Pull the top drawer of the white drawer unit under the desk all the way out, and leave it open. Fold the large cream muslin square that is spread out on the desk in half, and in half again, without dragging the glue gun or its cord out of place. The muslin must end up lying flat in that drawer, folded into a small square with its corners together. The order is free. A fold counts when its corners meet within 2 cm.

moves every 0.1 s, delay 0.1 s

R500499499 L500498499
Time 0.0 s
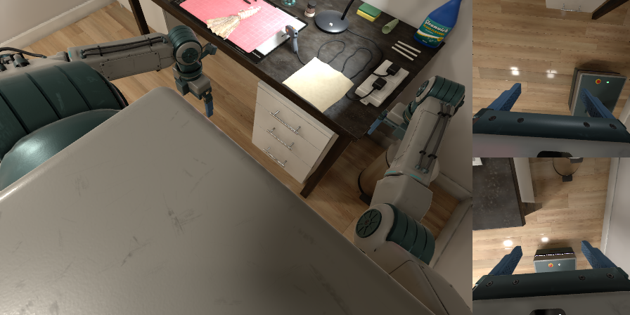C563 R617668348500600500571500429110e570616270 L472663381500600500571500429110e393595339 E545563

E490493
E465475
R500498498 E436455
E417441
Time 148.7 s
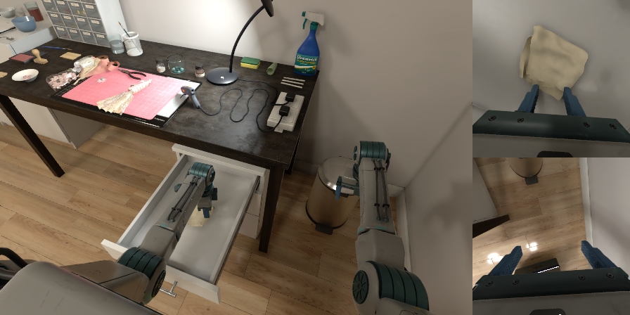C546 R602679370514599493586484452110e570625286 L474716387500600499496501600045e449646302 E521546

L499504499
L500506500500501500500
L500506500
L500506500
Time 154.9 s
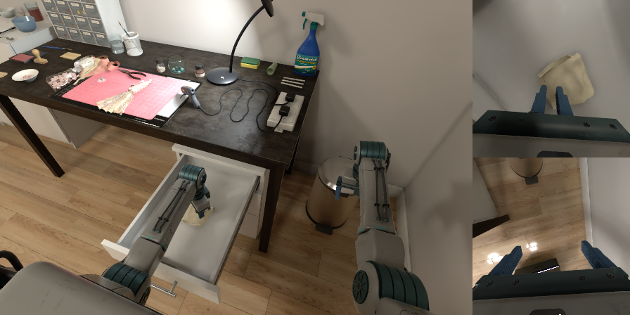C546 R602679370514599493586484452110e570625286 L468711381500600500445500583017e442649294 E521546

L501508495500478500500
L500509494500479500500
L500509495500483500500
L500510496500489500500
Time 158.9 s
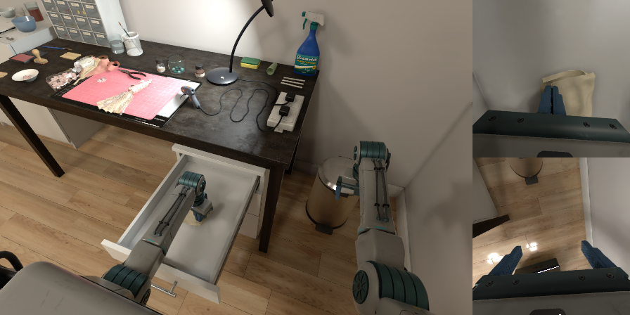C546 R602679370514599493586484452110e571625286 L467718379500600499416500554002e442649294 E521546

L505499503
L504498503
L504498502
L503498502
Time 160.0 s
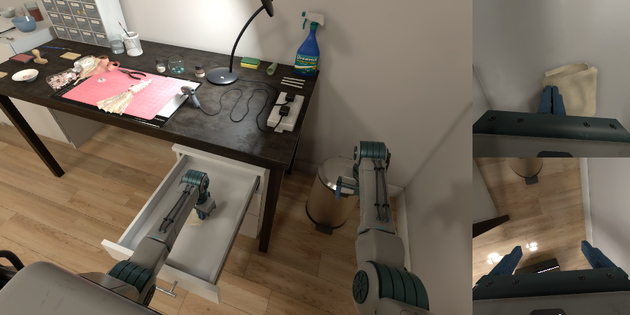C546 R602679370514599493586484452110e570625286 L470718381500600499416500554002e444648296 E521546

L502498498
L503498498500499500512
L503498498
L504496498500499500507
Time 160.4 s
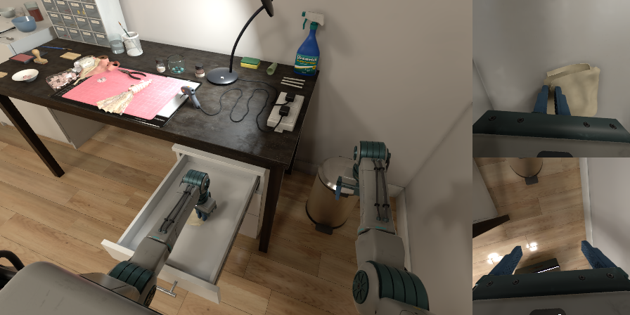C546 R602679370514599493586484452110e570625286 L471718381500600499415500553009e445648295 E521546

L504493500
L504490502
L504491506
L504494508
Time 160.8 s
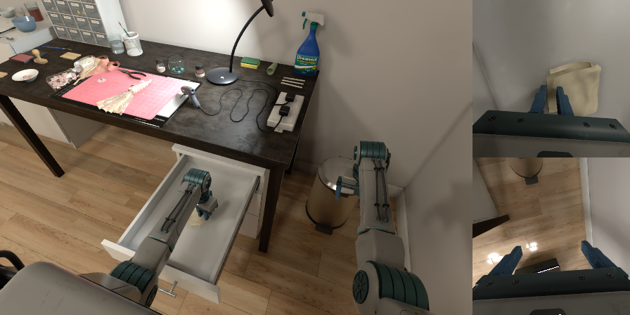C546 R602679370514599493586484452110e570625286 L472717381500600499415500553019e446648295 E521546

L503497509
L503498509
hold
hold
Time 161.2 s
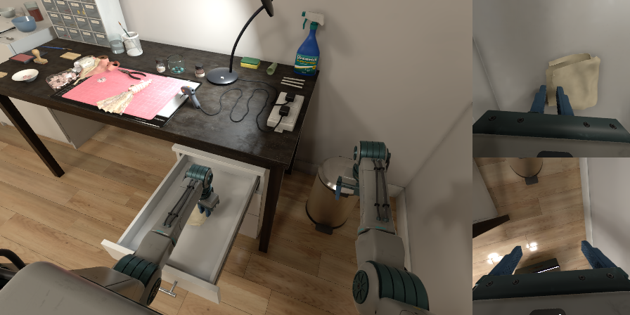C546 R602679370514599493586484452110e570625286 L473716384500600499415500553019e447647299 E521546

L500498500
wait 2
L498502501
L497504501
L497507501
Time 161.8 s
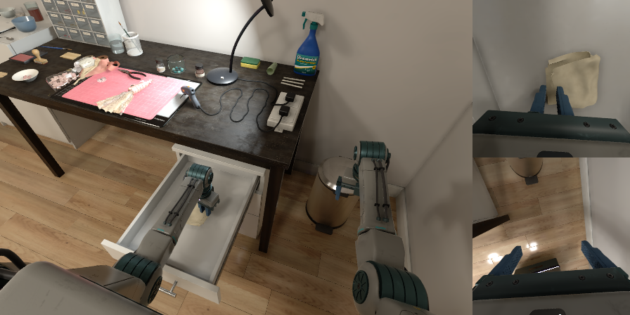C546 R602679370514599493586484452110e570625286 L473715385500600499415500553019e447647300 E521546

L498508501
L499507500
L500505500
L501503499
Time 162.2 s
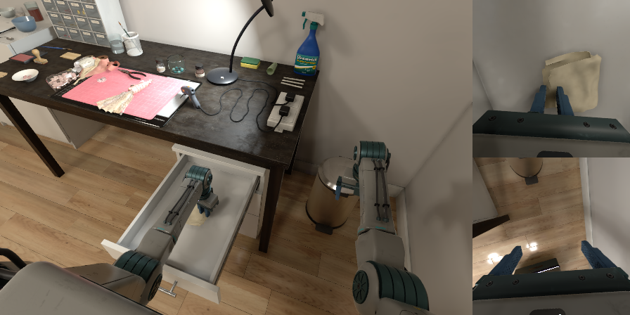C546 R602679370514599493586484452110e570625286 L472719386500600499415500553019e448646301 E521546

L500501499500500500497
hold
L498499500500500500504
hold
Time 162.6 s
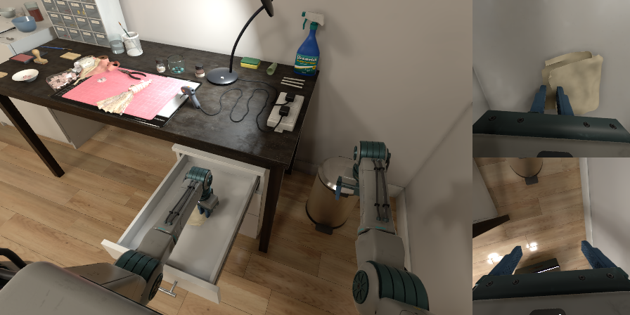C546 R602679370514599493586484452110e570625286 L472720386500600499415500553016e448646301 E521546

L498499501500500500497
L498499501
L497499501500500500497
hold
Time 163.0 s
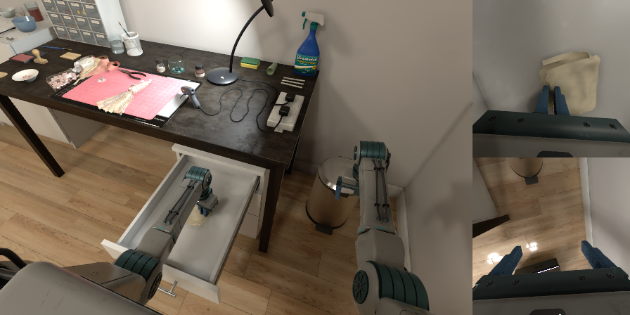C546 R602679370514599493586484452110e570625286 L471720386500600499415500553009e447646301 E521546

L498499501500500500495
L498499501
L497499501
hold
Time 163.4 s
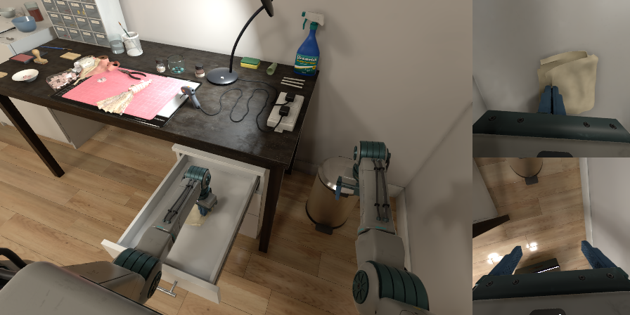C546 R602679370514599493586484452110e570625286 L471720387500600499415500553002e447646302 E521546

hold
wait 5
L500498500
L500497500
L500495500
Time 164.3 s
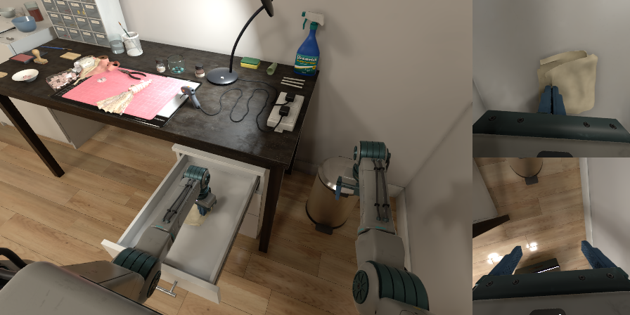C546 R602679370514599493586484452110e570625286 L470720387500600499415500553002e447646302 E521546

L500493499
L500493499
hold
hold
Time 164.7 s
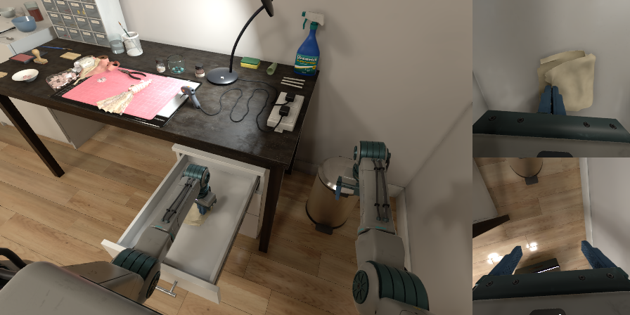C546 R602679370514599493586484452110e570625286 L470718387500600499415500553002e446646302 E521546

hold
L501499499
L503499498501500500510
L504499497501500500505
L505499496500500500508
L504498496
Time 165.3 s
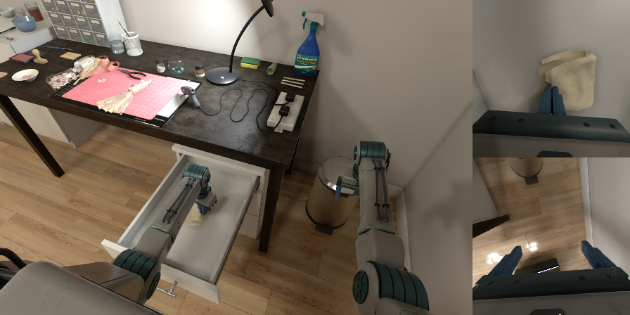C546 R602679370514599493586484452110e570625286 L471718387500600500415500553004e447646301 E521546

L504498496
L503498497500500500511
L504497497500500500515
L503492497
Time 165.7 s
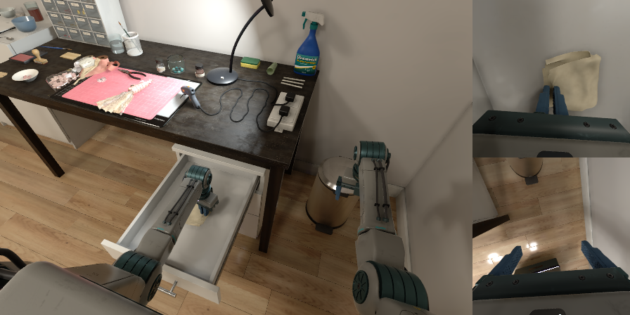C546 R602679370514599493586484452110e570625286 L472718386500600499415500553014e447646300 E521546

L503488497500500500503
L502485498
L502486499500502500500
L501490499500512500500
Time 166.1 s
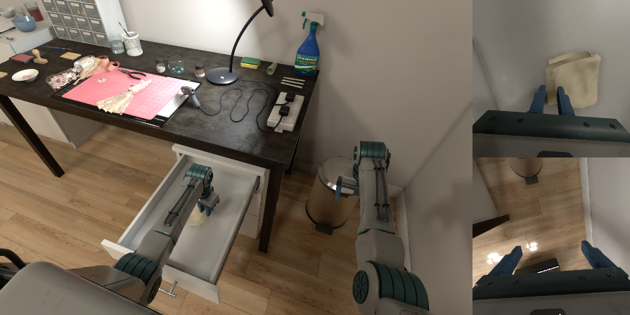C546 R602679370514599493586484452110e570625286 L473715385500600499415500553021e447647299 E521546

L501495499500525500500
L500498499500541499500
L500498500500553499500
L500498500501560500500
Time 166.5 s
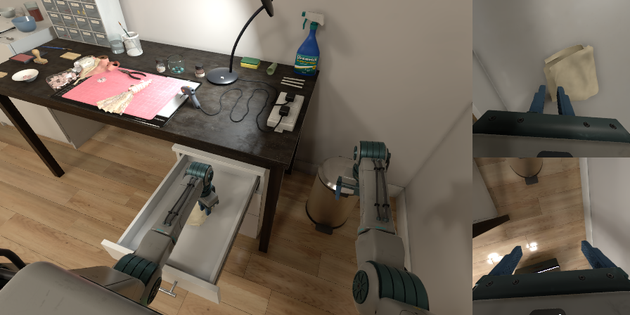C546 R602679370514599493586484452110e570625286 L473713385500600499427500568021e447647299 E521546

L500498500501562500500
L501499499500563500500
L500499499500563500500
L500498499500563500500
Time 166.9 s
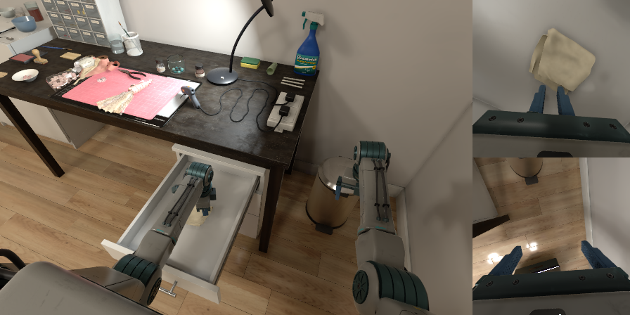C546 R602679370514599493586484452110e570625286 L473713385500600500501500600021e447647299 E521546

L500498499500562500500
L500498500500562500500
L500499500500562500500
L500499500500563500500
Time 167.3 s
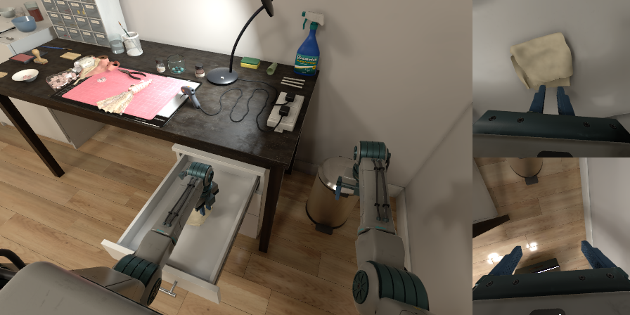C546 R602679370514599493586484452110e570625286 L473713385499600500571501570021e447647299 E521546

L500498499500561500500
L500498499500554500500
L500498499500543500500
L500499499500526500500
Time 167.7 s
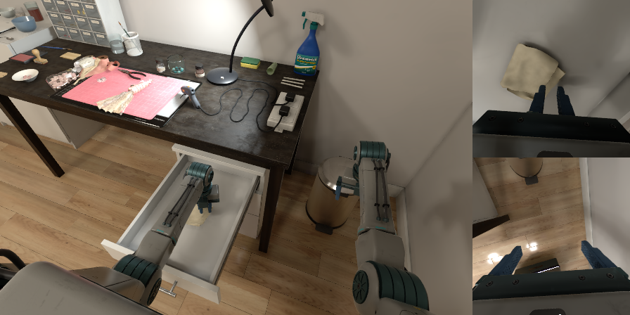C546 R602679370514599493586484452110e570625286 L473713385499600500600501503021e447647299 E521546

hold
hold
hold
hold
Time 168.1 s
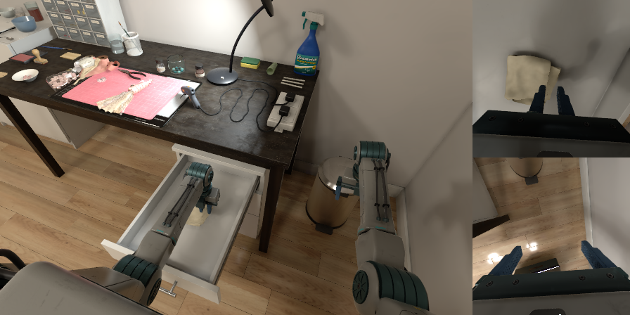C546 R602679370514599493586484452110e570625286 L473713385499600500598501480021e447647298 E521546

L499502501
L497507502
L496511503500500501500
L495513503
L497511502501500501500
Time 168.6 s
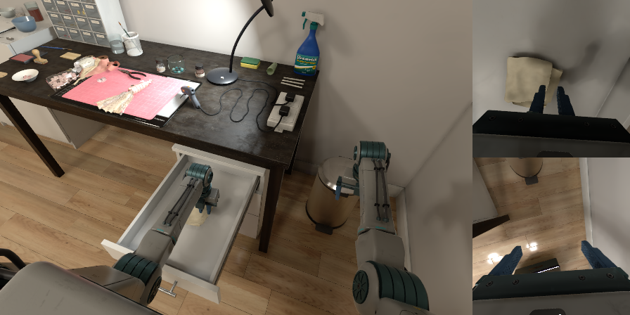C546 R602679370514599493586484452110e570625286 L473715385499600500598501480021e447647300 E521546

L498509500
L500506499
L500503499
hold
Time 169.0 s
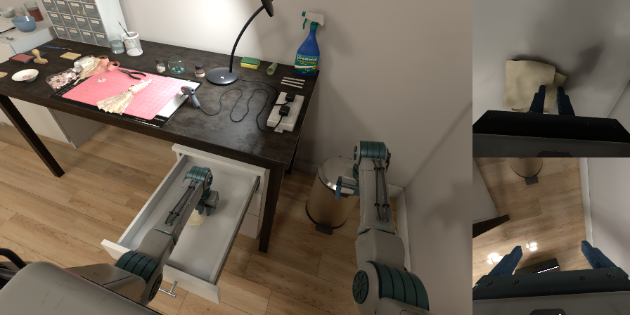C546 R602679370514599493586484452110e570625286 L472719386498600501598502480021e448646300 E521546

hold
L500499499500500500497
L500499499500500500509
hold
L500499500
hold
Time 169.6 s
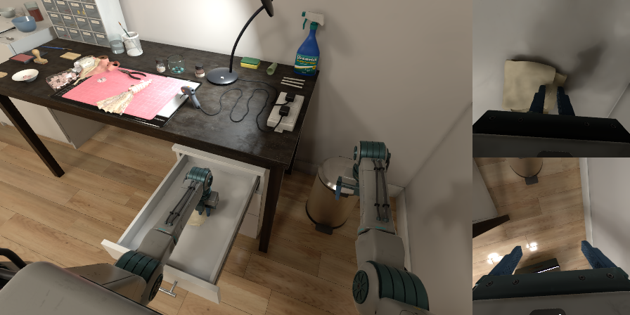C546 R602679370514599493586484452110e570625286 L472720386498600501598502480018e448646300 E521546

hold
L500499499500500500497
L499499499
L498499499500500500493
L498499500
L498499500500500500497
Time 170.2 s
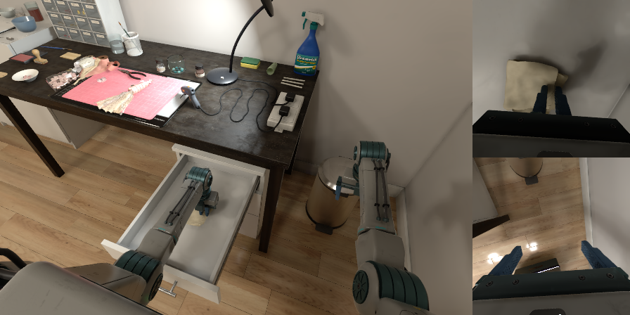C546 R602679370514599493586484452110e570625286 L471720386498600501598502480013e448646301 E521546

L498499500
hold
hold
L499499499500500500497
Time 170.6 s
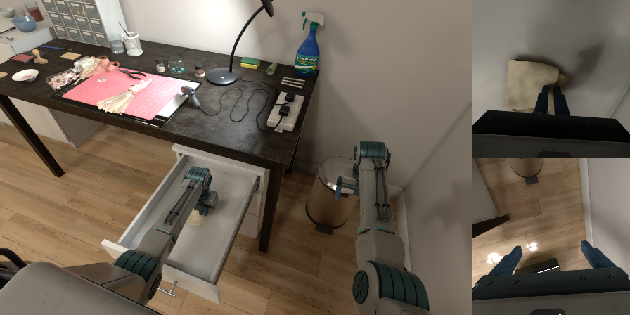C546 R602679370514599493586484452110e570625286 L471720387498600501598502480010e447646301 E521546

L499499499500500500509
hold
L499499500
hold
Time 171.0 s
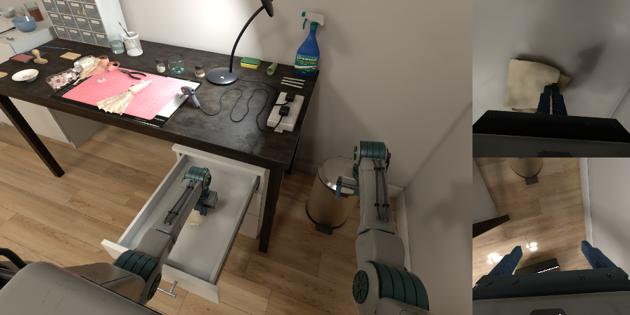C546 R602679370514599493586484452110e570625286 L470720387498600500598502480004e447646301 E521546

hold
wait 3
L500499499500500499500
L500500499500500498500
L500500499500500497500
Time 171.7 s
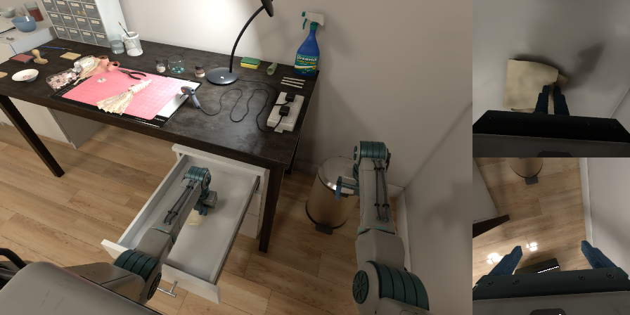C546 R602679370514599493586484452110e570625286 L470720387498600500598502480009e447646301 E521546

L500500499500500497500
hold
L499500499499500499497
hold
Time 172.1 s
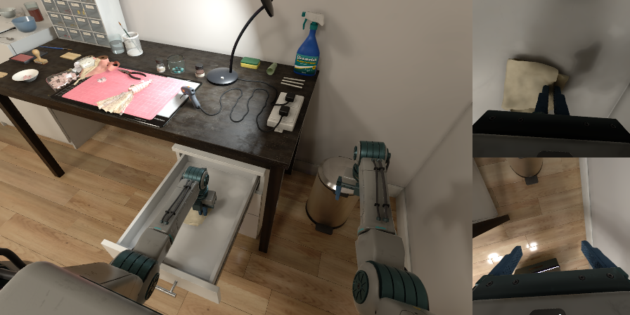C546 R602679370514599493586484452110e570625286 L470720387502600500598498480009e446646301 E521546

L499500500500500499500
L498500500
L498500500500500499500
L498500499500500499495
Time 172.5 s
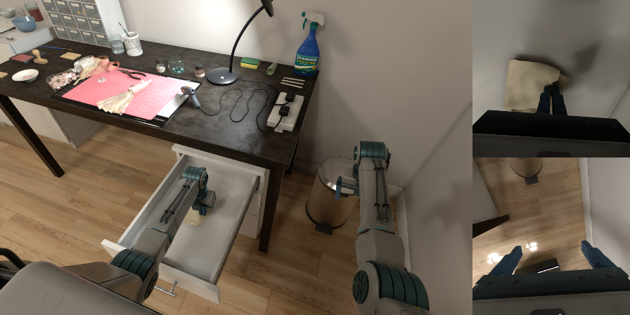C546 R602679370514599493586484452110e570625286 L470720387503600500598497480003e445646301 E521546

L498500499
hold
L499500499
hold
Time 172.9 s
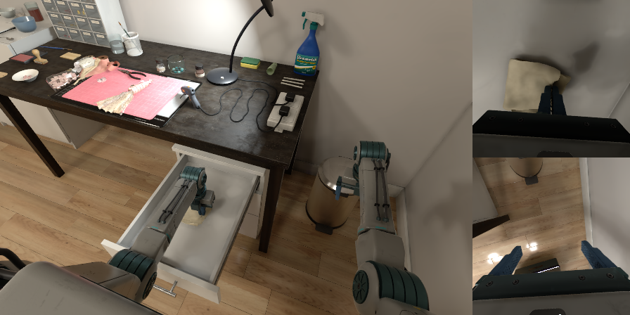C546 R602679370514599493586484452110e570625286 L469720387504600500598496480002e444646301 E521546

hold
L500498499500500501500
L500496499500500502500
L500494499500501503500
L500493499501501503500
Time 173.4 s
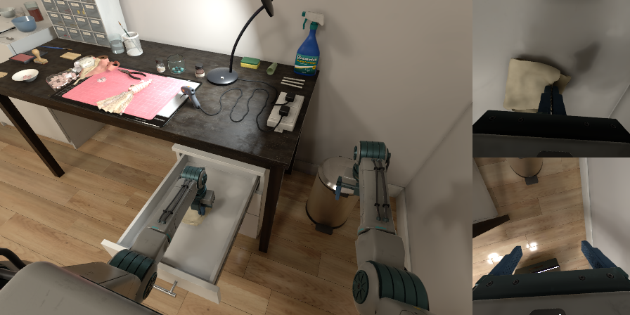C546 R602679370514599493586484452110e570625286 L469719387503600500598497480002e445646301 E521546

hold
hold
L500498500
hold
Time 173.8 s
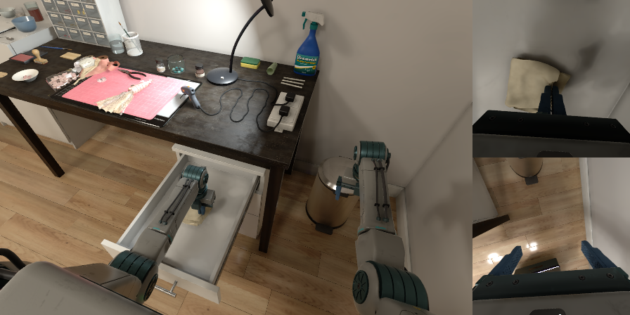C546 R602679370514599493586484452110e570625286 L469718387500600501598500479002e445646300 E521546

hold
hold
L500498498
L499499496
L498499494
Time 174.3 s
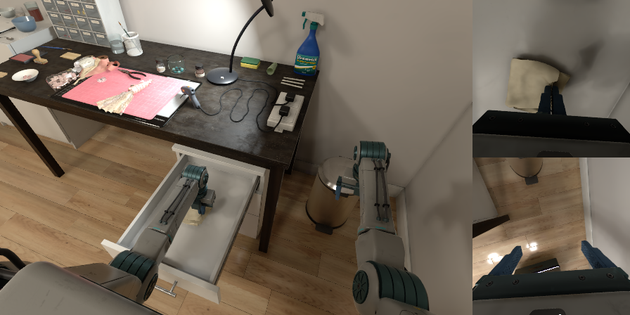C546 R602679370514599493586484452110e570625286 L469718387500600501598500479002e445646301 E521546

L498499494
L498498494
L498498493
L497499493
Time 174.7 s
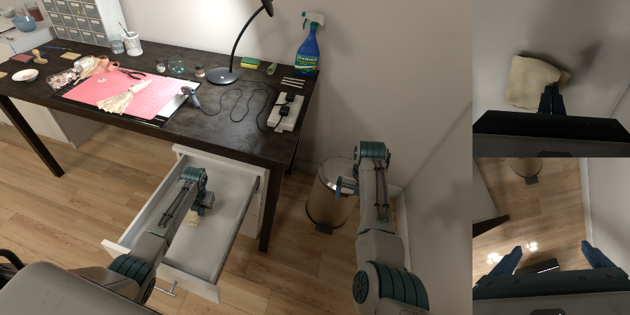C546 R602679370514599493586484452110e570625286 L468718385500600501598500479002e444647299 E521546

L498499493
L498499494
L499498495
L499499496
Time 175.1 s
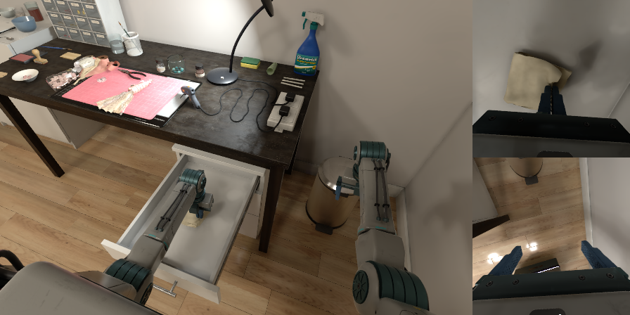C546 R602679370514599493586484452110e570625286 L468718383500600501598500479002e443648296 E521546

hold
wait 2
L499498498500501500500
L498498497500503500500
L497497497500504500500
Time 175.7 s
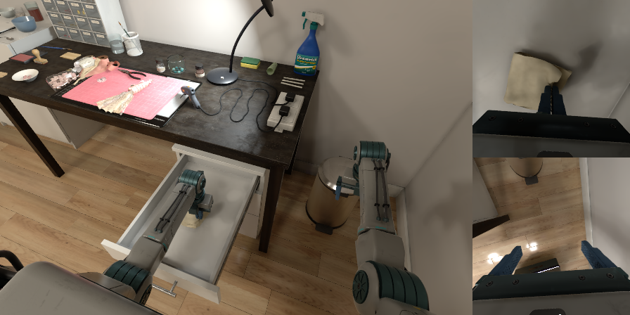C546 R602679370514599493586484452110e570625286 L467718382500600501598500479002e442648296 E521546

L496497496500505500500
L496497496500505500500
L497498496500505500500
L498498498
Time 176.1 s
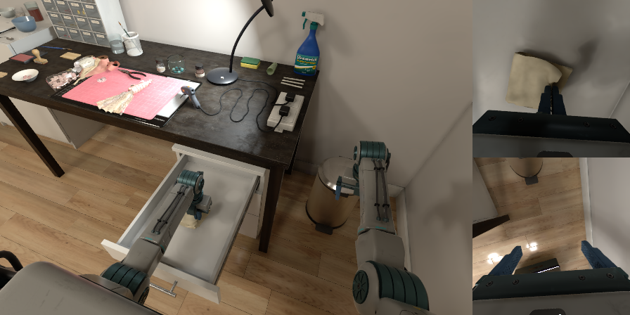C546 R602679370514599493586484452110e570625286 L466718381500600500597500475002e441649294 E521546

L499498499
hold
hold
L499498498
L499498497
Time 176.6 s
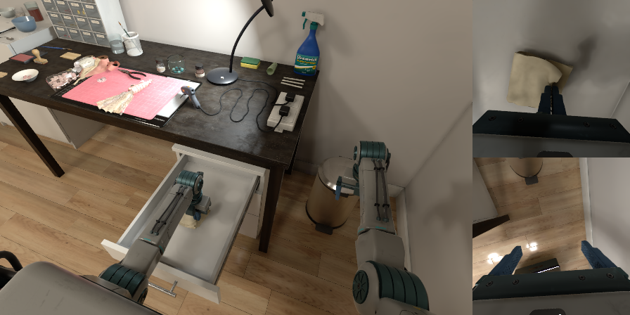C546 R602679370514599493586484452110e570625286 L465718380500600500596500471002e440649294 E521546

L499498496
L498498495
L498499495
L498499495
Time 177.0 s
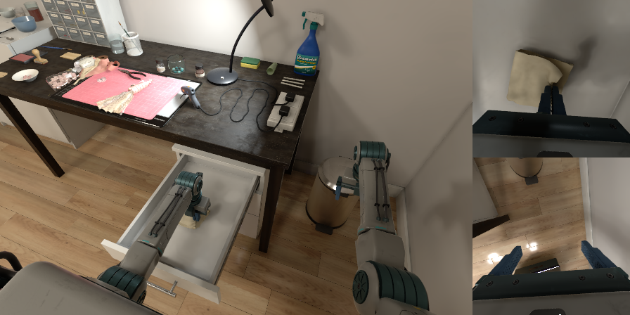C546 R602679370514599493586484452110e570625286 L465717379500600500596500471002e440649293 E521546

hold
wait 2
L501499499
L502501499500500501510
L503501498500500501504
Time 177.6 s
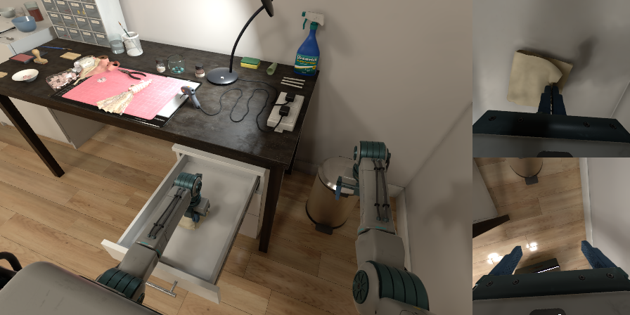C546 R602679370514599493586484452110e570625286 L465718378500600500596500471002e439649292 E521546

L504501498500500500507
L504500498
L504500498
L504499498500500500508
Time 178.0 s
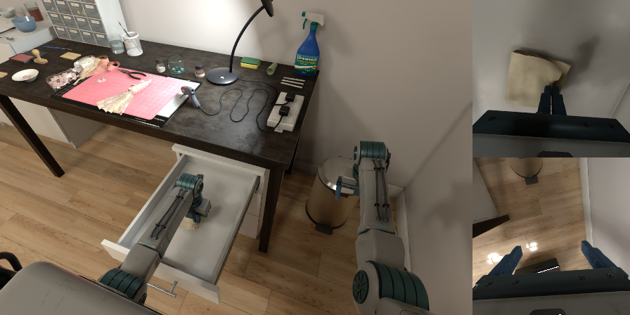C546 R602679370514599493586484452110e570625286 L466718378500600500596500471003e440649292 E521546

L504499498
L505499497
L505499496
L505501496
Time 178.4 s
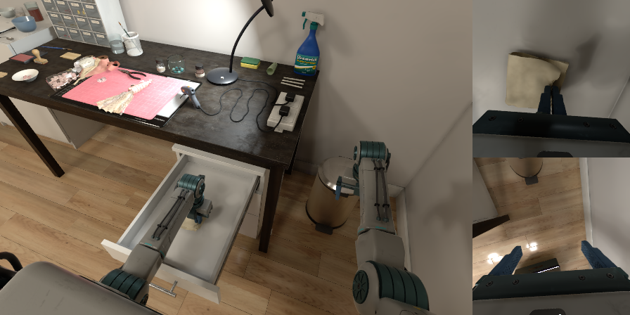C546 R602679370514599493586484452110e570625286 L467719377500600500596500471003e441650291 E521546

L503502497
L502502498
L501501499
L500499499
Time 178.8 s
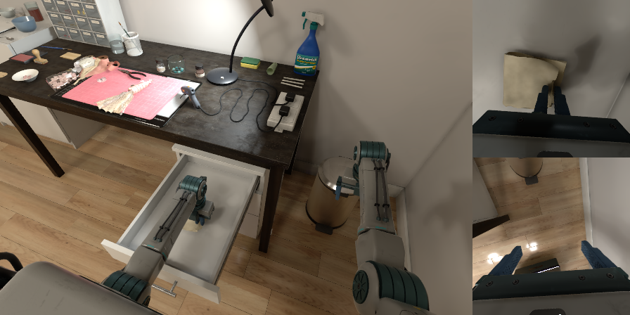C546 R602679370514599493586484452110e570625286 L468720376500600500596500471011e442650291 E521546

L500497499
L499493499
L498488500
L495484501
